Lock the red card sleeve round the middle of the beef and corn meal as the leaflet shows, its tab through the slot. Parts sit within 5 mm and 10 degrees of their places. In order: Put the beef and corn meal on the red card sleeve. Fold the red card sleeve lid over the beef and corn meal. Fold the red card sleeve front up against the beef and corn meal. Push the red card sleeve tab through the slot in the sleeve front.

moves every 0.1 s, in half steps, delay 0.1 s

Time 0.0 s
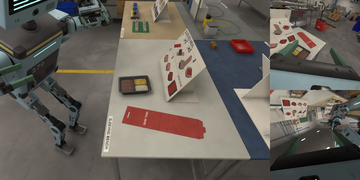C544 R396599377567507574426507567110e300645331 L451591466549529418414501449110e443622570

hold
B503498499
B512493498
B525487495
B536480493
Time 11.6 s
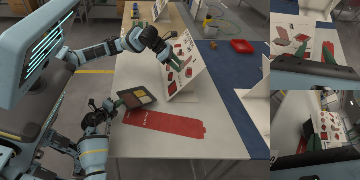C544 R485662394553523582520403514003e465661273 L556620413575564482477500403055e469625470

R520500458500470500500
R526500460500468500500
R529500462498468499500
R532500465498468499500
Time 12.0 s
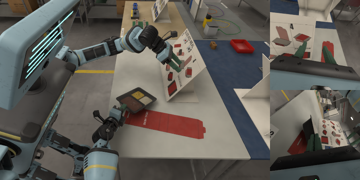C544 R490663385531523592515403519003e467646257 L556620413575564482477500403055e469625470

R535498467500470500500
R540498468500470500500
R543498470498468499500
R547498472498470499500
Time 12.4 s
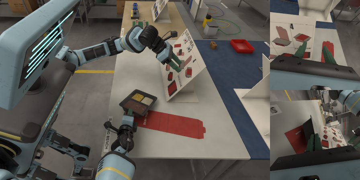C544 R497662378510522597511403521003e469630254 L556620413575564482477500403055e469625470

R548498473500472500500
R549498471500478500500
R548498470498486499500
R540500475
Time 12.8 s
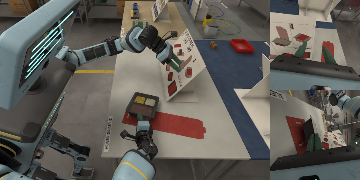C544 R509662371489523597507403524003e473617262 L556620413574564482477500403055e469625470

R528500484501500498500
R514500492
hold
R501500498
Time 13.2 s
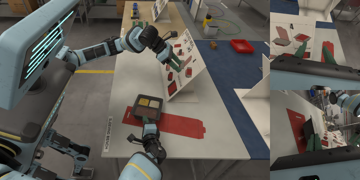C544 R513662369489523597506403523003e473617262 L556620413575564482477500403055e469625470

hold
R501500498500500500500
R499500490
R495500481500498500500
R493500477500496500500
R494500478500496500500
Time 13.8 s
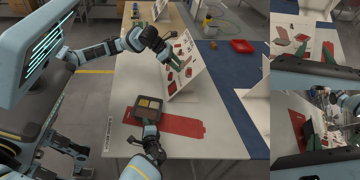C544 R512662366488523597506403524003e473617260 L556620413575564482477500403055e469625470

R495500476
R494502478501498498500
R497512482508498498500
R497524485514500496514
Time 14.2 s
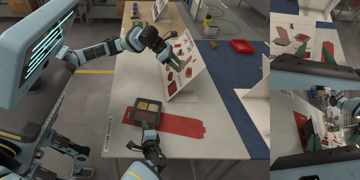C544 R511662362486522596505403523003e472617257 L556620413575564482477500403055e469625470

R496526491501500491512
R497522494480498486518
R497516498468498488500
R497518498466500491512
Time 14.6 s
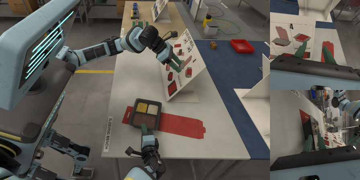C544 R511668359487528595498404528018e471616257 L556620413575564482477500403055e469625470

R501516491472500493500
R500512479479500497500
R485498475487506502500
R471484478497514505500
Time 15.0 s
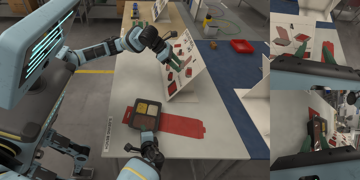C544 R510671356489546588495411546030e470606257 L556620413574564482477500403055e469625470

R467484492502522508500
R467490509503530511500
R469494517504532514500
R471496518504532514500 L501502498
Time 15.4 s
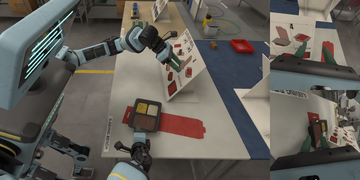C544 R504668355500545589507411545030e467605250 L556620413575564482477500403055e469625470

R471496518504534514500 L508516482
R470496515504532514503 L515530462
R472500516504532514500 L524546444
R474500517502532513495 L530554434
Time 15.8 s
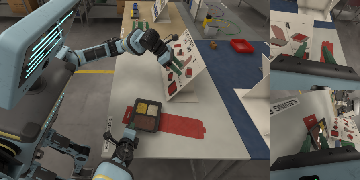C544 R497667359518544588527412538033e465609245 L558623409574564482477500403055e471627467

R471500518502532513500e500558493 L534560430
R473498519502534513500 L535560432
R474500517504534514500 L536562431
R474500520505532512500 L538562432
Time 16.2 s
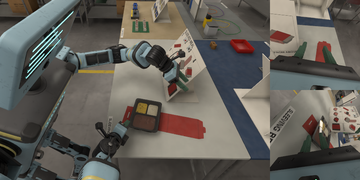C544 R491667363535546582545415528028e465620244 L565636394574565482477500403055e477632457

R474502520502532513500 L536564435
R474504520502534513500 L536566438
R473504522504534514503 L540566440
R476504521504534514497 L542566444
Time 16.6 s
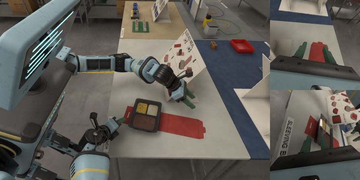C544 R485668367550548572558420513028e468632252 L573650379574565482477500403055e482638443

R478504522502534513500 L544566449
R477506524502534513493 L545570455
R478510529502532513500e514532587 L544562465
R482512531503530511500e508528588 L536552477
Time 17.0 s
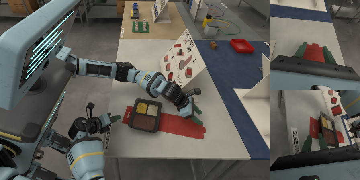C544 R479669373563553557568428492024e473643272 L584668366574565482477500403055e486642425

R488510532501520505500 L529538487
R497510528 L519526495
R502506517 L511510497
hold
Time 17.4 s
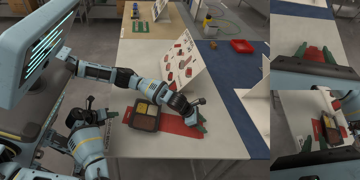C544 R477671379567555550570430483024e473646282 L589675364574564482477500403055e486643419

hold
hold
hold
hold
L506514501500500500494
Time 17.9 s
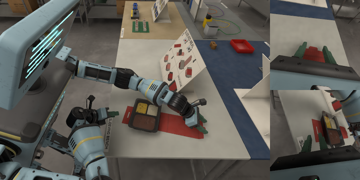C544 R477671380567555550570430484024e473646283 L590675364575564482477500403055e486643418

L510528503500500500488
L506528501
L502518501
L500508500
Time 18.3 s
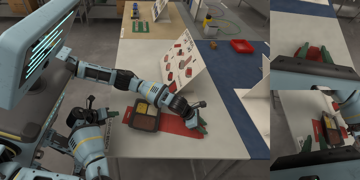C544 R477671380567555550570430484024e473646283 L591680364574564482477500403043e486644416

hold
hold
L500502500500500500488
hold
hold
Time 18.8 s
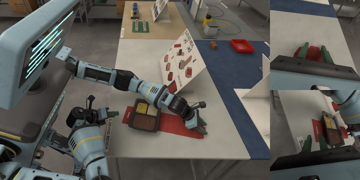C544 R477671380567555550570430484024e473646283 L591680364575564482477500403042e485644416

hold
hold
L500500500500500500496
L500498500
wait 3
L500498500 B499500500
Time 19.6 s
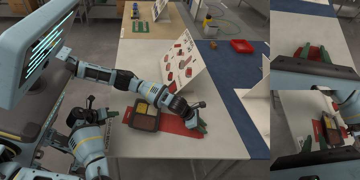C544 R477671380567555550570430484024e473646283 L591680364575564482477500403035e485644416

B491502500
R498500499 B476504500
R495498501500500500500 B461505500
B451506500
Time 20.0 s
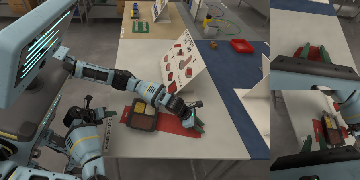C544 R468671382567555550570431484024e464646285 L583680366575564482477500403035e476644418

B449507500
L500500500 B455507500
B466505500
R503502499 B481503500
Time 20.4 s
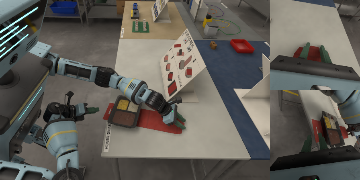C544 R447671387567555550570430484024e444646289 L562679371575564482477500403035e457644423

hold
hold
hold
hold
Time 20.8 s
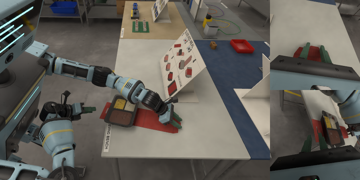C544 R447671387567555550570430483024e443646290 L561680371575564482477500403035e455644423

L498498499500500500500
R500500500
L500500500
hold
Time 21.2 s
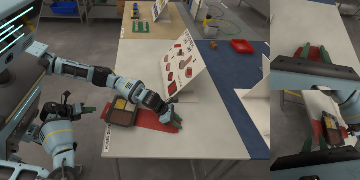C544 R447671387567555550570430483024e443646290 L561680371575564482477500403035e455644423

hold
hold
R506516510
R514532520
R523540525
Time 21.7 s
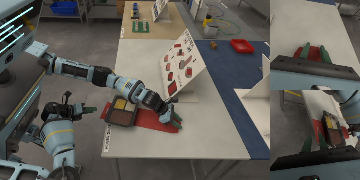C544 R448675389567555550570430483024e443648291 L561680371575564482477500403035e455644423

R529540526
R534530520
R535516511
R531504502e504490489
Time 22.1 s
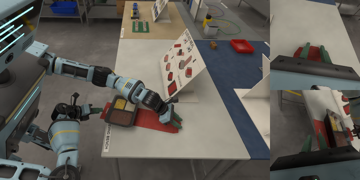C544 R456681393567555550570430483024e442650292 L561680371575564482477500403035e455644423

R527494497e505484487
R519484495e506482490
R509476496
R507470500
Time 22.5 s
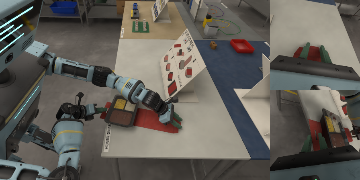C544 R460678393567555550570430484024e443647290 L561680371575564482477500403035e455644423

R510470499
R514474496
R516478496
R522480494
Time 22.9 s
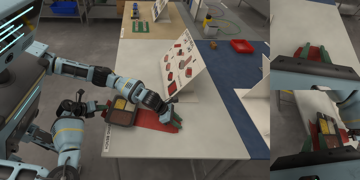C544 R462673392567555550570430484024e444643290 L561680371575564482477500403035e455644423

R525484494
R524490495
R516492496 L500496500
R496480486501498503500 L497484501499500495500
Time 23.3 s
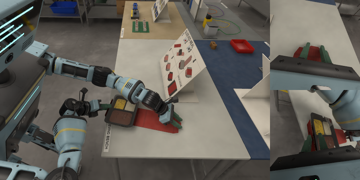C544 R467670391567555550570431484024e444641288 L561680371575564482477500403035e455644423

R482466475504498505500e503478472 L496468500497500489500
R492460454506498506500e497472450 L493454500497500482500
R514460436505498508503 L490440501495500476500
R541466431504498509503 L487438502495500474500
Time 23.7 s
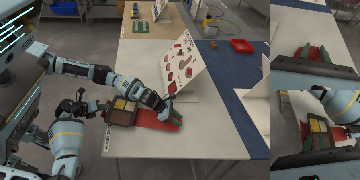C544 R466663383564556553573434483024e444638281 L560671371581555481477500403035e455645428

R559476435506498510493 L483440502493502473500
R570484444507498509500 L479442504493502473500
R578490451505496508493 L475442506492500470500
R581496457505496508500e486478461 L473444507494500471500
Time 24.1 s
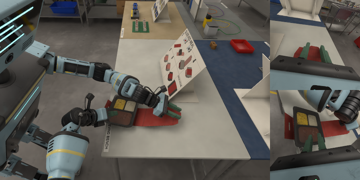C544 R481658368558558557578440482013e439632261 L555656372592533479477500403035e452649439

R584500459507498509496e490478473 L471446506493500473500
R587502463507498509500 L465448508494500471500
R586500467505498508500 L463450508494500471500
R588502473505498508500 L460452509494502471500
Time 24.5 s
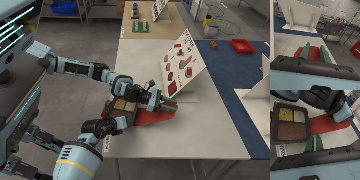C544 R498658361554559560582446480008e437628257 L548646374596514478478500403035e449653444

R589506478505498508500 L459458511493502473500
R589508483505498508500 L463466508494500475500
R589506487507498509503 L471476506495500481500
R590506493505498508503 L484488504
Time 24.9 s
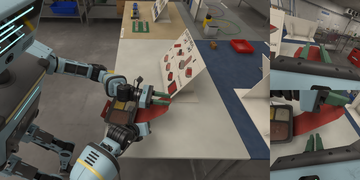C544 R518659356549560563585452480008e440627262 L540637376597494477477500403035e444659449

R586508500505498508503
R559506518504498505496 L500502500500500500500
R525502536
R509500540e508488537
